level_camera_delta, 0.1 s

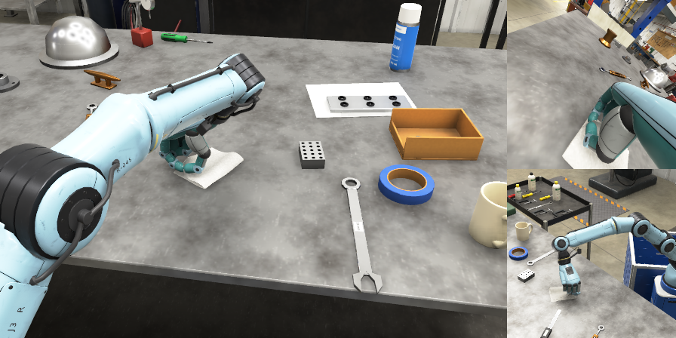R -148 588 826, -1 100 0, -91 -1 42, 0, tips 21 45 127, 23 61 129, 8 54 74, -12 51 67, -26 50 60. Camera 1500, 0 58 82, 100 0 0

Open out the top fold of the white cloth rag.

R516462487500508500500t503520488i504481486m500500500r500500500l501500500
